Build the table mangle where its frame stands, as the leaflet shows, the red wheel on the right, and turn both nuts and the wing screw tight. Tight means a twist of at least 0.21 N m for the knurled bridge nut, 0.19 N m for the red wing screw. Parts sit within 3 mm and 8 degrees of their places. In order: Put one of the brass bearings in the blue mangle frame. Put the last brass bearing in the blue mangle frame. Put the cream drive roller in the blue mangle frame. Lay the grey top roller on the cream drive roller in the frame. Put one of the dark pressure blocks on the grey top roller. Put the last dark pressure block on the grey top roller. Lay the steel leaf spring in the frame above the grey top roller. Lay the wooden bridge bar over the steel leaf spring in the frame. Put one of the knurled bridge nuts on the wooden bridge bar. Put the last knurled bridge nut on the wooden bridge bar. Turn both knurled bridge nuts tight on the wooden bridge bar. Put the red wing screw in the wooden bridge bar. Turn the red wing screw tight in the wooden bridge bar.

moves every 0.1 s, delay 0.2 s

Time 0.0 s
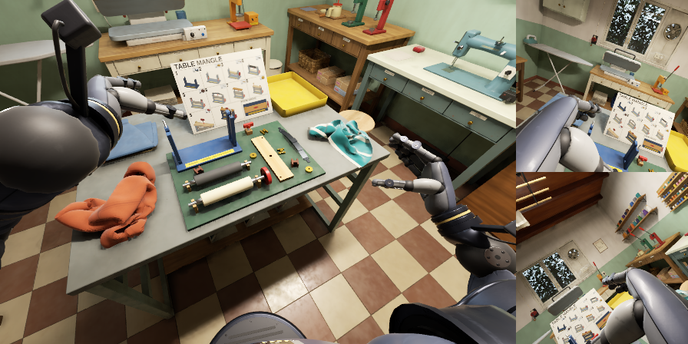C549 R567582330417502556552465578096t515488623i521606624m504606625r487607622l472604602e586620211 L452552339541552575582515445096t515512623i521394624m504394625r487393622l472396602e386576289

hold
B501500497
B504500491
B507500481
B510500472
R501501501 B514500463
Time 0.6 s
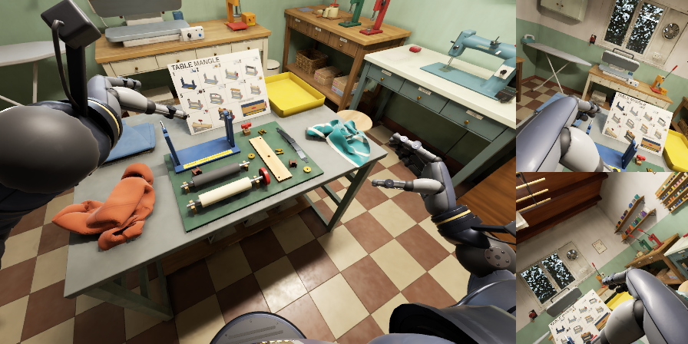C549 R567582330417502556552465578096t515488623i521606624m504606625r487607622l472604602e586620211 L452552339541552575582515445096t515512623i521394624m504394625r487393622l472396602e386576288

R501500500 L501500501 B517499455
B520499447
R501500500 L501500501 B523499441
L501500501 B525499435
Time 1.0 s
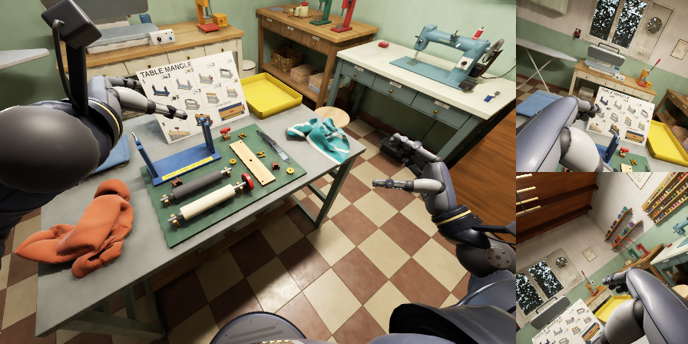C549 R567582330417502556552465578096t515488623i521606624m504606625r487607622l472604602e586620211 L452552339542552575582515444096t515512623i521394624m504394625r487393622l472396602e387576289

B527498430
B528498426
B529498424
R501500500 L501500500 B530498421
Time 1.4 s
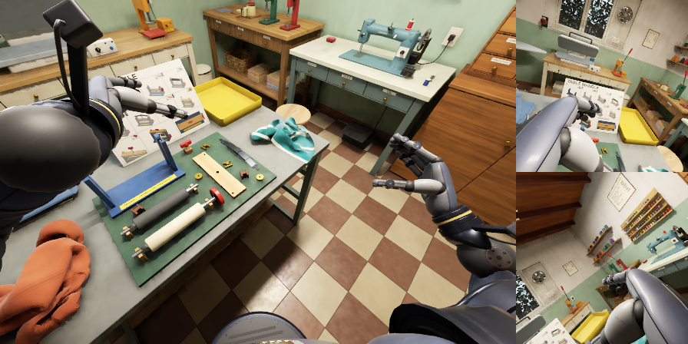C549 R568582330417502556552465578096t515488623i521606624m504606625r487607622l472604602e586620210 L452552339542552575582514444096t515512623i521394624m504394625r487393622l472396602e387576289

B531498420
B531497420
L501500500 B530498422
B529498426
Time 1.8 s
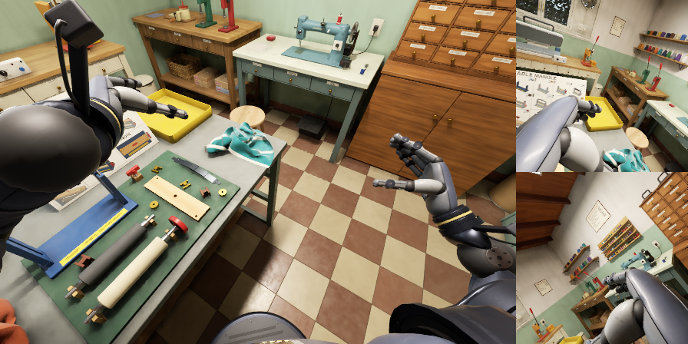C549 R568582330417502556552465578096t515488623i521606624m504606625r487607622l472604602e586620210 L452552339541552575582514444096t515512623i521394624m504394625r487393622l472396602e387576289

B527498429
B526498431
B524498438
B522498445
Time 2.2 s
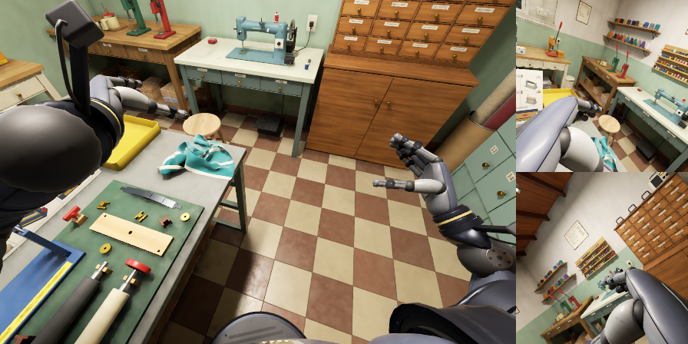C549 R568582330417502556552465578096t515488623i521606624m504606625r487607622l472604602e586620211 L452552339541552575582515444096t515512623i521394624m504394625r487393622l472396602e386576285

B519499453
B515499460
R499499499 L499499498 B512499467
L499499498 B509499476
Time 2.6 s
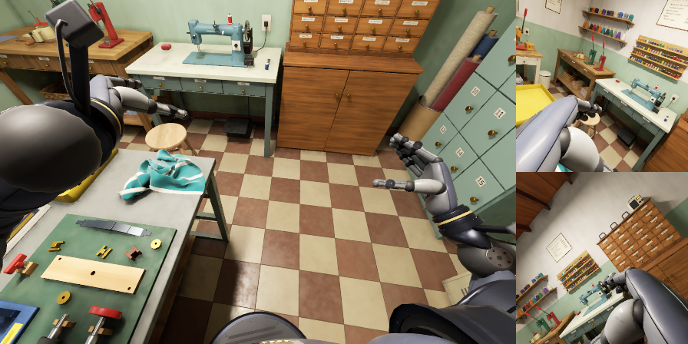C549 R568582329417502556552465578096t515488623i521606624m504606625r487607622l472604602e586620211 L452552339541552575582514444096t515512623i521394624m504394625r487393622l472396602e386576287

R499500500 L499500499 B506499486
L498500499
B500499502
B500499508
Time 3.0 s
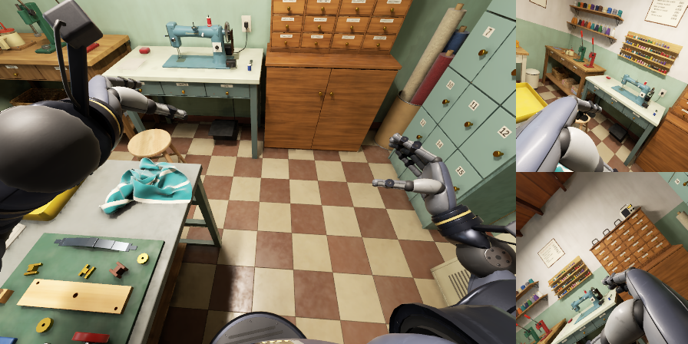C549 R567582330417502556552465578096t515488623i521606624m504606625r487607622l472604602e585620210 L452552339541552575582514445096t515512623i521394624m504394625r487393622l472396602e386576289

B500499515
B500499523
R499500501 B500499529
B500499535
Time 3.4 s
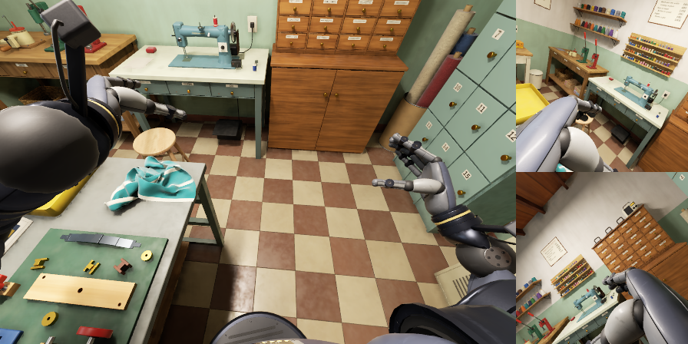C549 R567582330417502556552465578096t515488623i521606624m504606625r487607622l472604602e585620211 L452552339541552575582515445096t515512623i521394624m504394625r487393622l472396602e386576289

L499500499 B500499541
R499500500 B500499547
B501499552
B501499557
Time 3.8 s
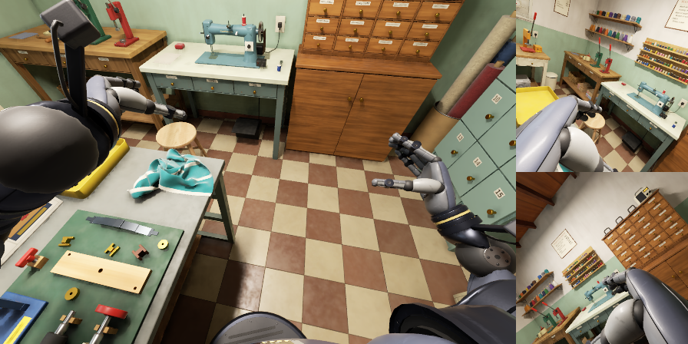C549 R567582330417502556552465578096t515488623i521606624m504606625r487607622l472604602e586620211 L451552339541552575582515445096t515512623i521394624m504394625r487393622l472396602e386576289

B500499562
B500499566
R499499499 B501499569
L499500499 B501499573
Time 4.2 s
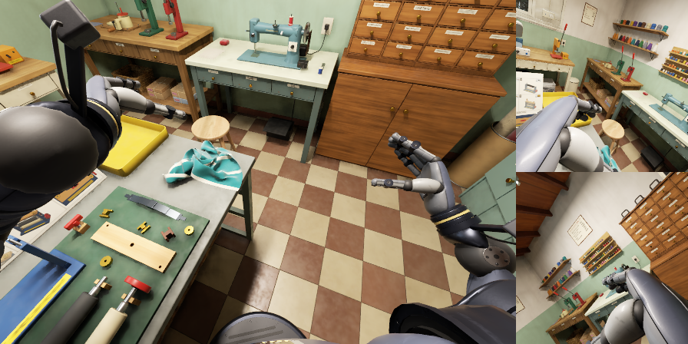C549 R567582330417502556552465578096t515488623i521606624m504606625r487607622l472604602e585620209 L451552339541552575582515445096t515512623i521394624m504394625r487393622l472396602e388576292

B501499576
B501499579
B501499581
B501499582
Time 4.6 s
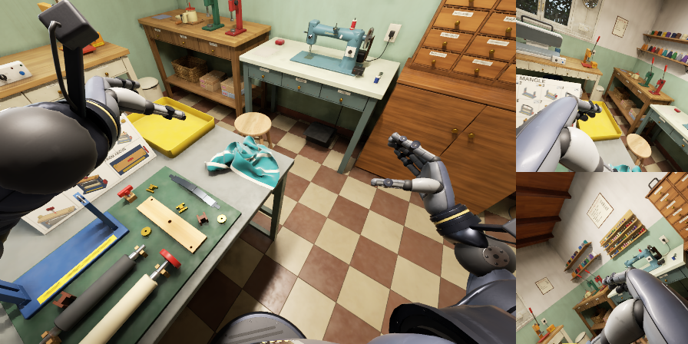C549 R567582330417502556552465578096t515488623i521606624m504606625r487607622l472604602e586620211 L451552339541552575582514444096t515512623i521394624m504394625r487393622l472396602e386576288

B501499583
B502499584
B502499584
B501499583
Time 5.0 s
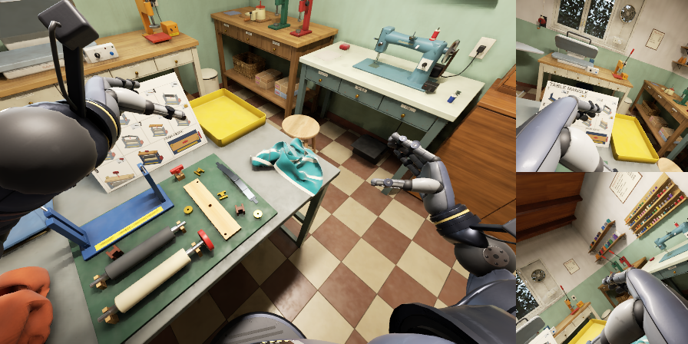C549 R567582330417502556552465578096t515488623i521606624m504606625r487607622l472604602e586620208 L451552339541552575582515444096t515512623i521394624m504394625r487393622l472396602e388576292

B501499582
B502499580
B502499578
B501498576
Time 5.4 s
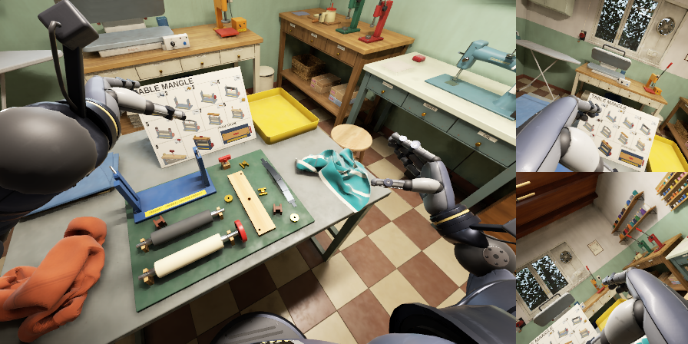C549 R567582330417502556552465578096t515488623i521606624m504606625r487607622l472604602e586620211 L451552339542552575582515444096t515512623i521394624m504394625r487393622l472396602e386576289

B501498573
L500499499 B502498568
B502498564
B501498561
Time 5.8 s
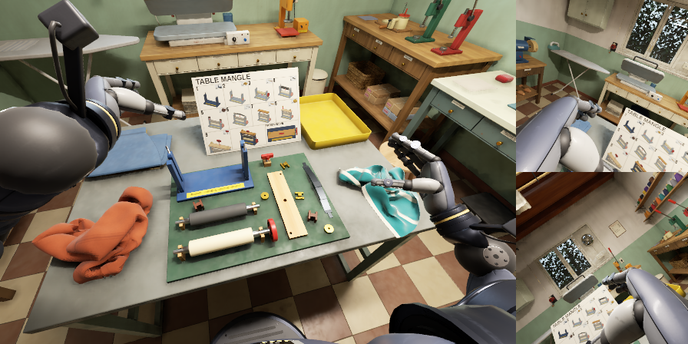C549 R567582330417502556552465578096t515488623i521606624m504606625r487607622l472604602e586620209 L451552339542552575582515444096t515512623i521394624m504394625r487393622l472396602e388576292

B501498556
B501498549
R501500499 L501500500 B501498544
B501498539
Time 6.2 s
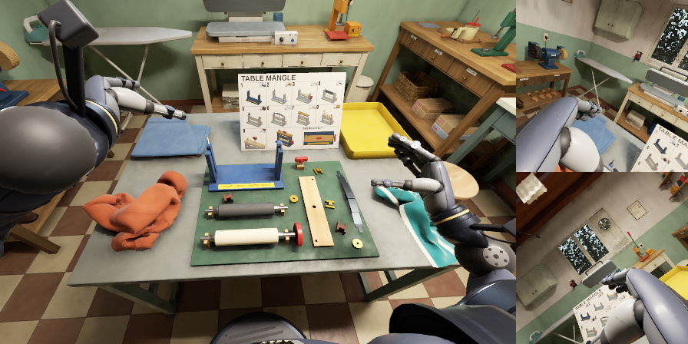C549 R567582330417502556552465578096t515488623i521606624m504606625r487607622l472604602e586620211 L451552339542552575582514444096t515512623i521394624m504394625r487393622l472396602e386576289

B501498533
B501498527
B501498520
B501498514
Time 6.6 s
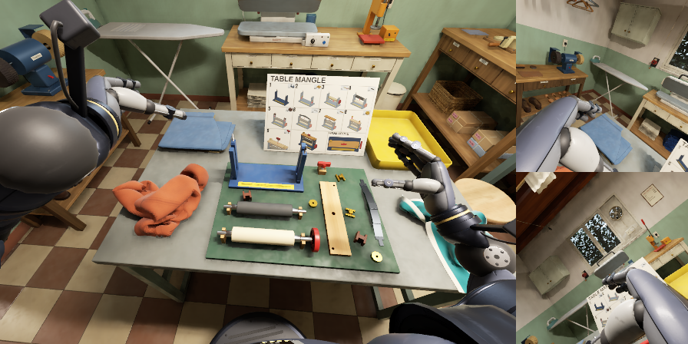C549 R567582330417502556552465578096t515488623i521606624m504606625r487607622l472604602e586620211 L451552339541552575582515444096t515512623i521394624m504394625r487393622l472396602e386576289

R501500499 L501500500 B500498507
hold
hold
hold
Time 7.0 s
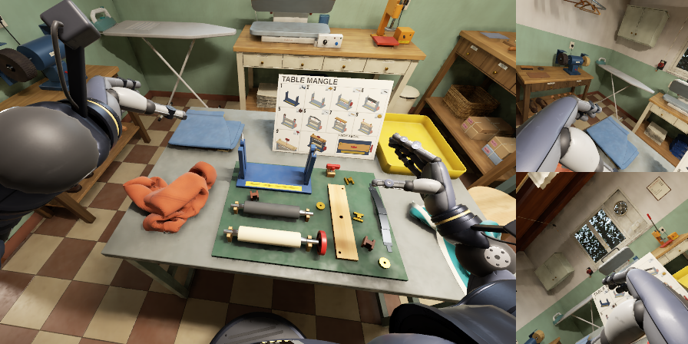C549 R567582330417502556552465578096t515488623i521606624m504606625r487607622l472604602e586620210 L452552339541552575582514444096t515512623i521394624m504394625r487393622l472396602e386576289

hold
hold
hold
hold
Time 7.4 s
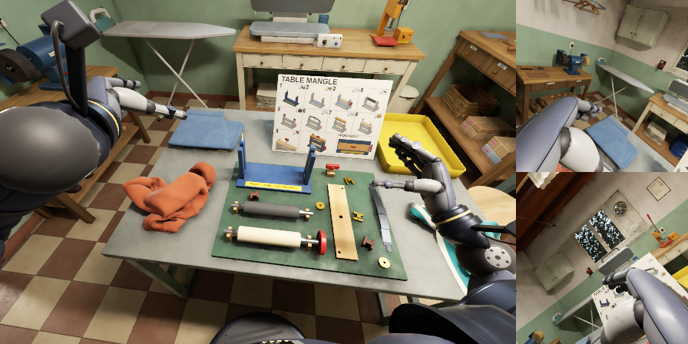C549 R567582330417502556552465578096t515488623i521606624m504606625r487607622l472604602e586620211 L452552339541552575582515445096t515512623i521394624m504394625r487393622l472396602e386576289

Rm500499500 B500500500
Ri498500500m500485500r500492501l500499501
Ri496500500m500453485r500462496l502480507
Ri495500500m501444465r502437471l505448499
Ri496500500m502456453r502445450l507437472
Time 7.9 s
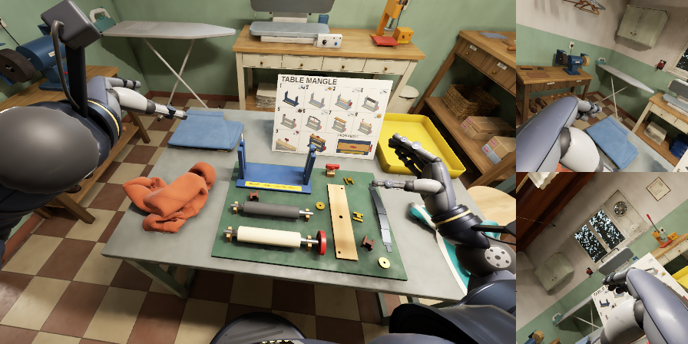C549 R567582330417502556552465578094t515488623i519606624m504588624r487595623l472600604e586620210 L452552339541552575582515445096t515512623i521394624m504394625r487393622l472396602e386576289

Rm502481463r502471450l505456452
Rr501494471l502485459
Rl500500480
Rm500500498r501501497
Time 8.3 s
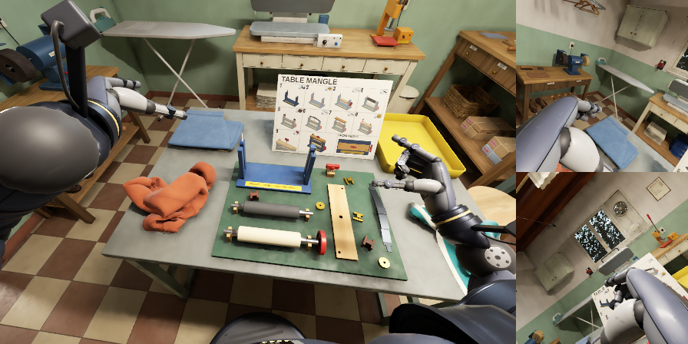C549 R567582330417502556552465578072t515488623i515605624m506544576r489540569l478538565e586620211 L452552339541552575582515445096t515512623i521394624m504394625r487393622l472396602e386576289

Rm500500499l501500498
R500500502
R499499506501501499500
R498498509502502498500
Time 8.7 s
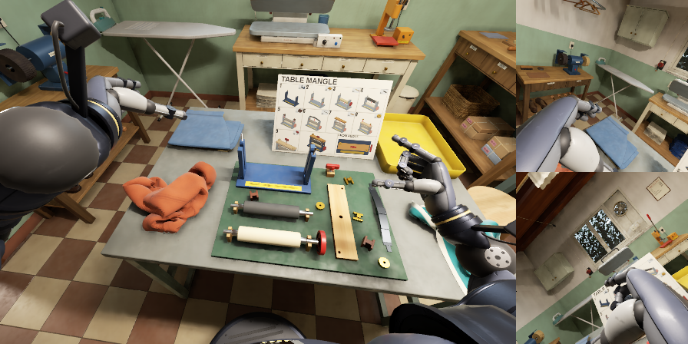C549 R567582330417502556552465578072t515488623i515605624m506544574r490541566l479539560e586620211 L452552339541552575582515445096t515512623i521394624m504394625r487393622l472396602e386576289

R498498513503502497500
R497497516504503496500
R496495519504504496500e516499518
R494492522506504495500e520497521
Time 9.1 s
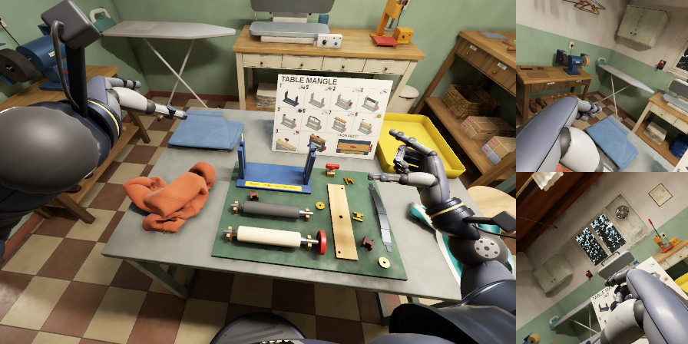C549 R566581336419503559553459574072t515488623i515605624m506544574r491541566l479539560e589622216 L452552339541552575582515445096t515512623i521394624m504394625r487393622l472396602e386576289

R493490523508504494500e520497525
R491488524510505493500
R488484523512505491500e522494531
R485480522514505490500e527488533
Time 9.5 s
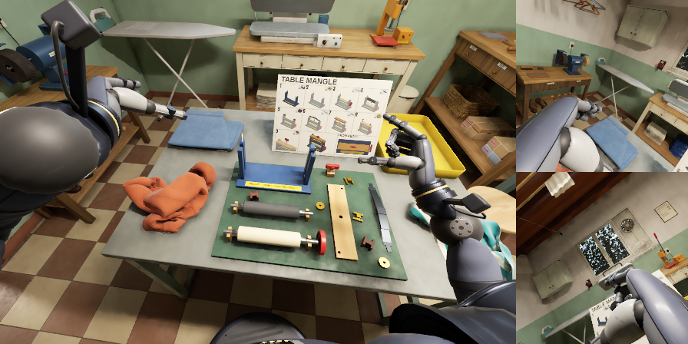C549 R562576348424502565553443563072t515488623i515605624m506544574r491541566l479539560e596621228 L452552339541552575582515445096t515512623i521394624m504394625r487393622l472396602e386576289

R483478519516505489500e525486535
R480475514520504488500e524484536
R476473508523502487500
R472472502525500485500
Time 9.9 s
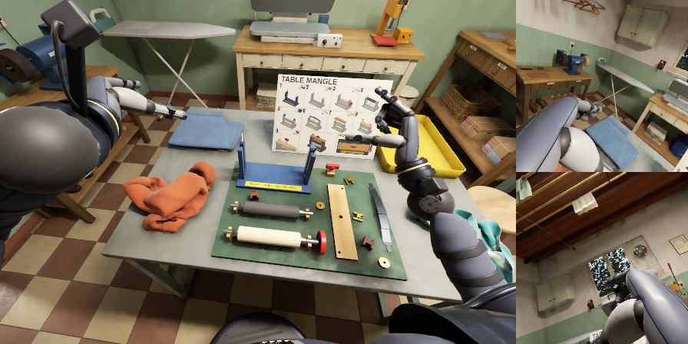C549 R556567355428498569545423545072t515488623i515605624m506544574r491541566l479539560e608615243 L452552339541552575582515445096t515512623i521394624m504394625r487393622l472396602e386576289

R469473495528498484500
R467478486531495483500
R466485477532491482500
R467494470531488482500
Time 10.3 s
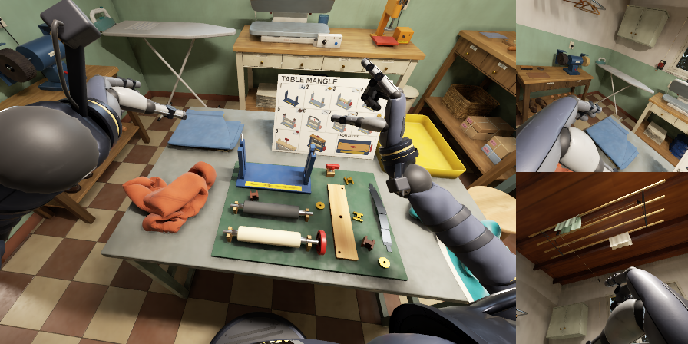C549 R542555353424488564523403508072t515488623i515605624m506544574r491541566l479539560e619602259 L452552339541552575582515445096t515512623i521394624m504394625r487393622l472396602e386576289

R471505467529485482500e513464525
R476514468525483482500e510466523
R480520471521483483500e504475521
R483523475517483484500e500485518
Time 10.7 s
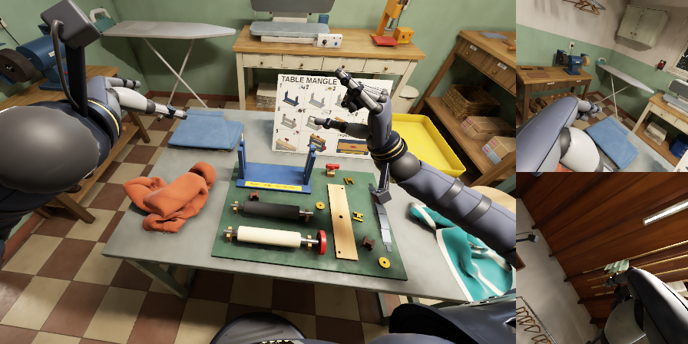C549 R529556338410487541498406467072t515488623i515605624m506544574r491541566l479539560e624587270 L452552339541552575582515445096t515512623i521394624m504394625r487393622l472396602e386576289

R484524479514483485500e497490519
R485526482513484485500e495492521
R487528484512484485500e494493520
R490529486510485484500e493492520
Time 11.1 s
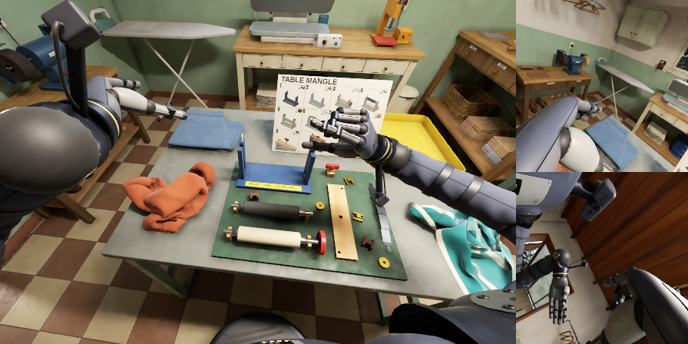C549 R520570326401506513488419442072t515488623i515605624m506544574r491541566l479539560e623581279 L452552339541552575582515445096t515512623i521394624m504394625r487393622l472396602e386576289

R494531487510485482500e494490519
R498533489510485481500e494490518
R503533492510486480500e494486518
R507534496509487479500e495485516
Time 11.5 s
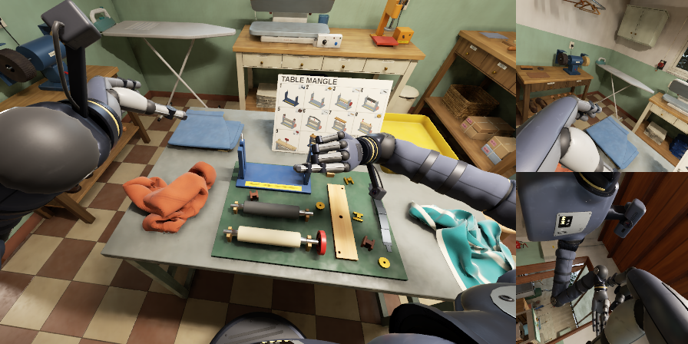C549 R518585320405532494483433427072t515488623i515605624m506544574r491541566l479539560e621578287 L452552339541552575582515445096t515512623i521394624m504394625r487393622l472396602e386576289

R512533498509488478500e495485515
R517531501508489477500e495483514
R522529504508490476500e496481512
R525527506508491476500e496481511
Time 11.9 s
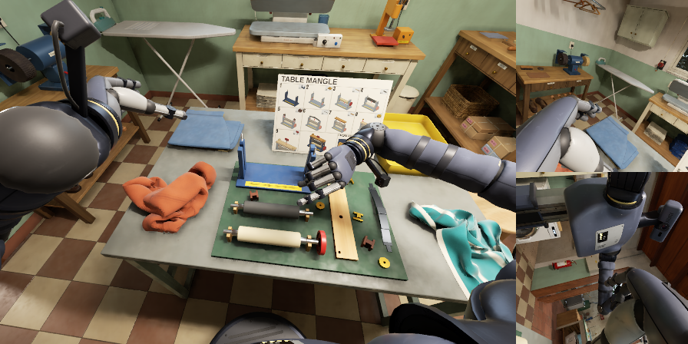C549 R525601320424562484477450416072t515488623i515605624m506544574r491541566l479539560e618571294 L452552339541552575582515445096t515512623i521394624m504394625r487393622l472396602e386576289

R528523509507493476500e496484509
R530519511506494477500e497483507
R533516511506495477500e497481507
R535513512505496477500e498482505
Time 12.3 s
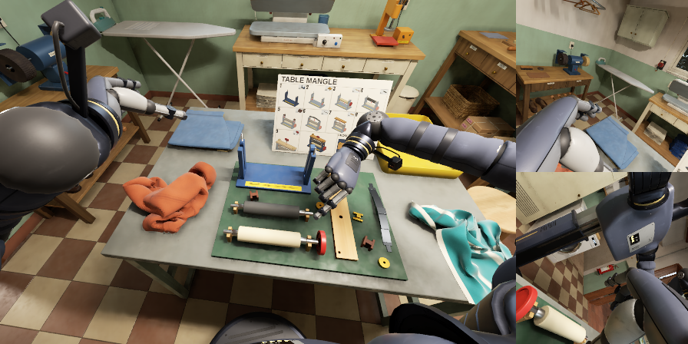C549 R538611323448584484472466410072t515488623i515605624m506544574r491541566l479539560e617564298 L452552339541552575582515445096t515512623i521394624m504394625r487393622l472396602e386576289

R535509512504497478500e498484504
R535505510504498480500e499485503
R534503509503499481500e499485501 Le499500500
R533501508503499481500e498486502
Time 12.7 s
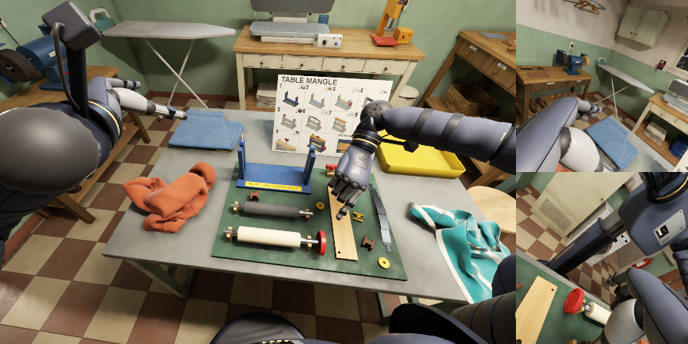C549 R554616328479597488468482407072t515488623i515605624m506544574r491541566l479539560e616556299 L452552339541552575582515445096t515512623i521394624m504394625r487393622l472396602e386576289

R531498507502500483500e500488499
R528497505501501485500e500490499
R524497504501501487500e501492498
R520497504501500489500e500491499
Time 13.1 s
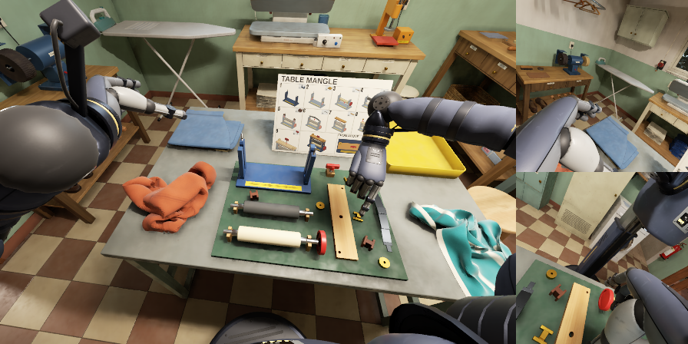C549 R571615331507599491464494407072t515488623i515605624m506544574r491541566l479539560e616550299 L452552339541552575582515445096t515512623i521394624m504394625r487393622l472396602e386576289

R517497503501500491500
R512497502501501493500
R507498501500501496500
R504499500500500498500
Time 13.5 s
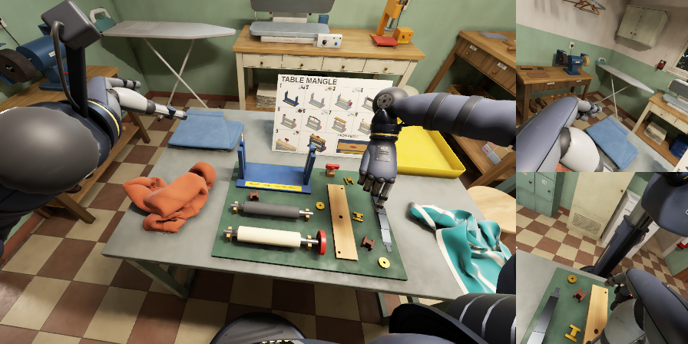C549 R578614332518598492463499407072t515488623i515605624m506544574r491541566l479539560e616548299 L452552339541552575582515445096t515512623i521394624m504394625r487393622l472396602e386576289

hold
hold
hold
R499503500500500499500 L497501500500502502500
R498509501499500498500t500504501i500491501 L493503501499504505500t500499500r500502500l500501501
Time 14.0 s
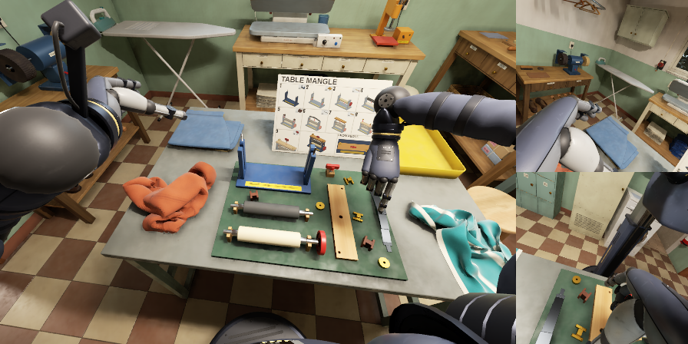C549 R579614332519598492463500407072t515488623i515605624m506544574r491541566l479539560e616548299 L452552339541552575582515445096t515512623i521394624m504394625r487393622l472396602e386576289

R497521501498500496500t500512501i500484501 L485510502498507509500t500495502i500503501m500502500
R496532502498500494500t500511501i500484501 L479518504497510513500t500497501m500503500r500503500l500502501
R496540502497500493500t500513500i500486500e483508519 L476525504496513516500t500496501i500504501m500505500r500505500l500502501
R496544502497500492500t500512500i500486500 L476529504496514518500t500495500i500506500m500505500r500505500l500505503
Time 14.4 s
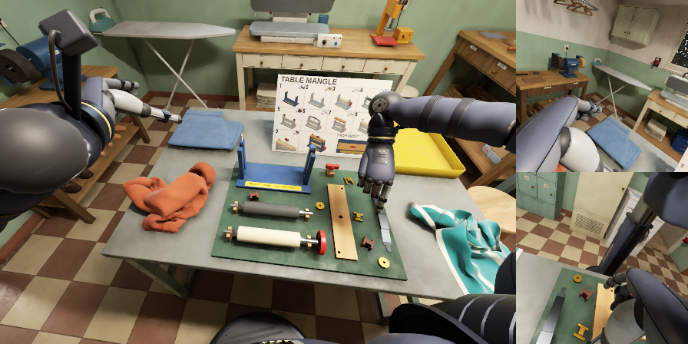C549 R578621333524597490463500407058t515495624i515593625m506544574r491541566l479539560e613551303 L447555339542558570575522438096t515510624i521396625m504395625r487395622l472397603e377577279

R497542502498500493500t500513500i500487500 L477532504496514518500m500505500r500505500l500506503
R498537501498500494500t500513500i500495500 L478533504496515518500t500492500i500508500m500508500r500505500l500506503
R499526501499500496500t500506500 L478532504496515518500t500495500m500505500r500505500l501506503
R499514500500499498500t500510499i500489498m500500499r500500499l500500499 L478532504496514518500t500495500i500506500m500508500r500508500
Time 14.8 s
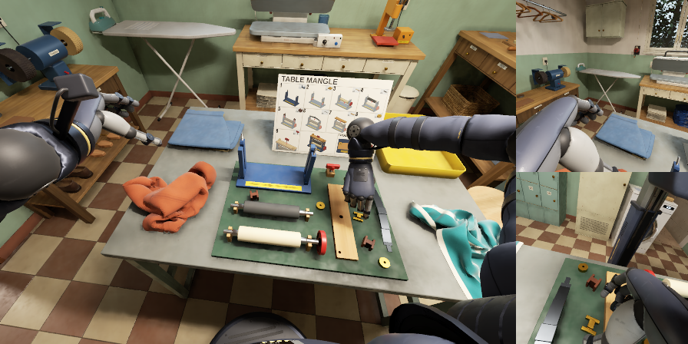C549 R577639334535593486463500407035t515510624i515577625m506544574r491541566l479539560e604557312 L437569341537573558552535422087t515504624i521403625m504401625r488401622l472402606e365577258

R499505500500499499500t499500500i500498500m500499500r499500500l500501500 L479533504496514518500t500495500i500505500r500505500
R500501500t500503500m500500501l500501500 L480534504496514518500t500495500i500505500m500505500r500505500l500503501
Rt501512499i501491499m500500499r500500499l500500499 L481535504496514518500i500502500m500501500r500504500e495491483
Rt500502500i499501500m500501500r500499500l500499500 L482534504496514518500t500488500i500506500m500503500e496492488
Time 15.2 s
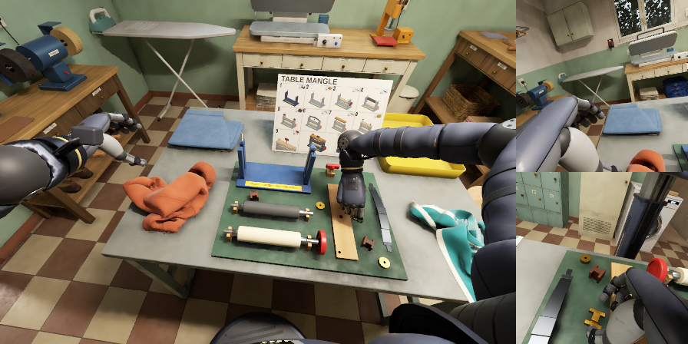C549 R577645334538591485463500407025t515518624i515572625m506543574r490541566l479539559e602559314 L427584343527585545523540411073t515497624i521410625m504409625r488408622l473408608e361573245

Rt501509499i501492499m500500499r500500499l500500499 L485533503496513517500t500498500i500501500
Rt499494501i499507501m500500501r500500501l500500501 L490530502496512515500t500492500i500505500m500503500
R500500500 L494522501498508511500t500504500i500498500m500501500
L497513500499505506500t500504500
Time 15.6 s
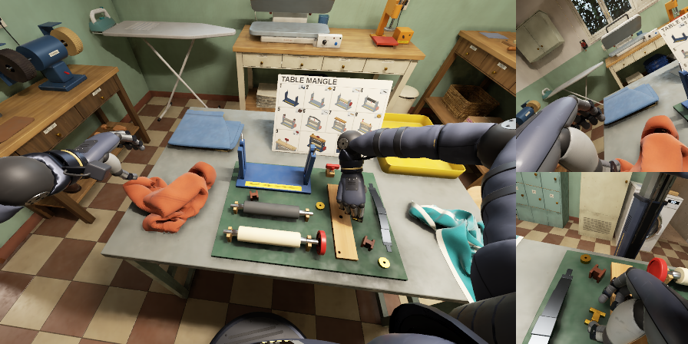C549 R577645334538591485463500407017t515524624i516569625m506544574r490540565l478539559e602559314 L419600344511593536494537407062t515490625i521414625m504412625r488412622l473412610e360572242

Rt500498500 L499506500499502503500
L500501500
hold
hold
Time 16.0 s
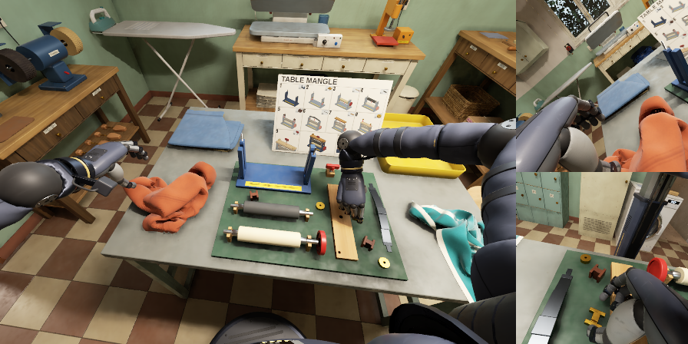C549 R577645334538591485463500407025t515519625i515575625m506543574r490540566l478539560e602559314 L418605344506594534484534407066t515493625i521413625m504413625r488412622l473412609e360572243

R500502501
R501505502500501500500
R501509502
R500511501
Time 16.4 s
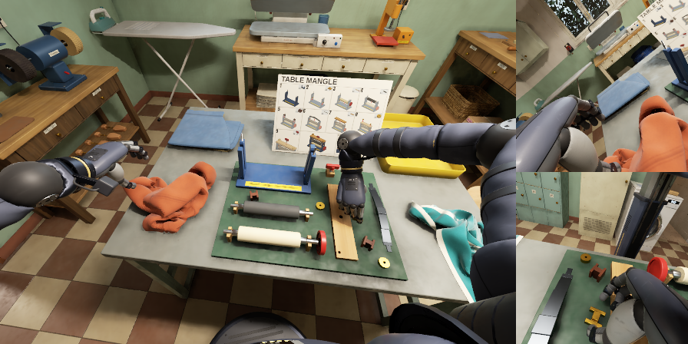C549 R577646334538591485463500407025t515519624i515575625m506543574r490540566l478539560e602560314 L418605344506594534484534407066t515494625i521413625m504413625r488412622l473412609e360572243

R500510500
R500507500
hold
hold
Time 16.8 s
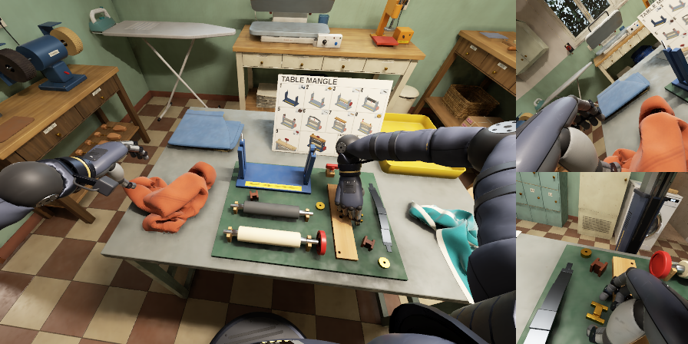C549 R577650335538591485462500407025t515519624i515575625m506543574r490540566l478539560e600562315 L418605344506594534484534407066t515494625i521413625m504413625r488412622l473412609e360572243

R501502499t499505500i500496500
Rt499512500i500488500
hold
Rt499505499i500497499
Rt500509498i501494498m500500499r500500498l501500499
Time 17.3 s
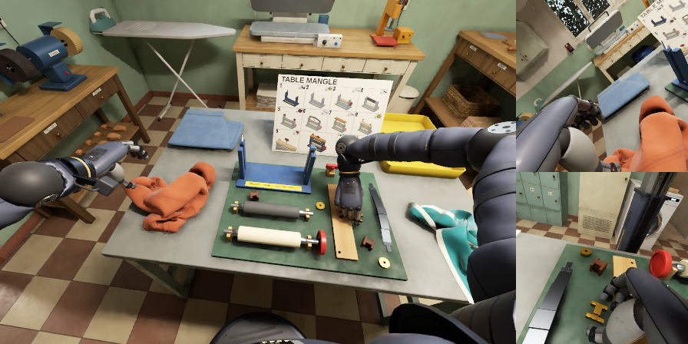C549 R577650335538591485463500407020t516522625i515569626m506543574r490540566l478539560e600562315 L418605344506594534484534407066t515494625i521413625m504413625r488412622l473412609e360572243

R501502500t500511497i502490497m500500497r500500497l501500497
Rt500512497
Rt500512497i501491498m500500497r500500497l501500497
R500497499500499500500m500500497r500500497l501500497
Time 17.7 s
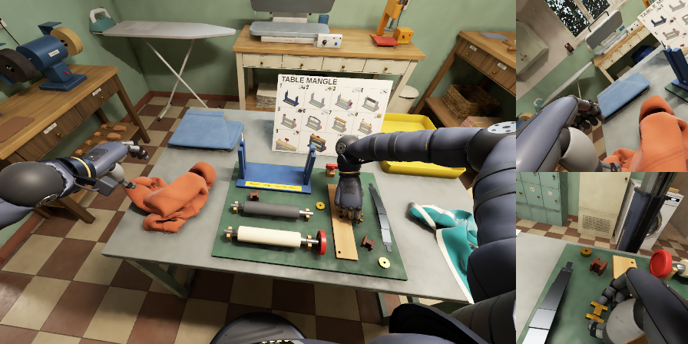C549 R577650335538591485463500407012t516527624i516565625m506544572r490540564l479539558e600562315 L418605344506594534484534407066t515494625i521413625m504413625r488412622l473412609e360572243

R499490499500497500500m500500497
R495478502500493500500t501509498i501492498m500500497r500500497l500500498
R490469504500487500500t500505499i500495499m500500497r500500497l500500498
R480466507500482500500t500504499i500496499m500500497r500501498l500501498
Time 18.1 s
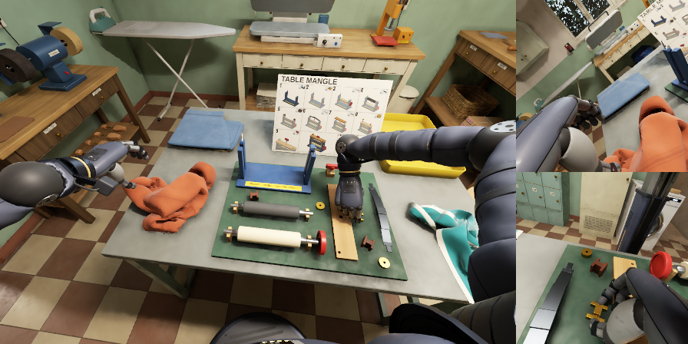C549 R577647334538591486466500406012t515528624i516565625m506544569r490540561l479539555e601559314 L418605344506594534484534407066t515494625i521413625m504413625r488412622l473412609e360572243

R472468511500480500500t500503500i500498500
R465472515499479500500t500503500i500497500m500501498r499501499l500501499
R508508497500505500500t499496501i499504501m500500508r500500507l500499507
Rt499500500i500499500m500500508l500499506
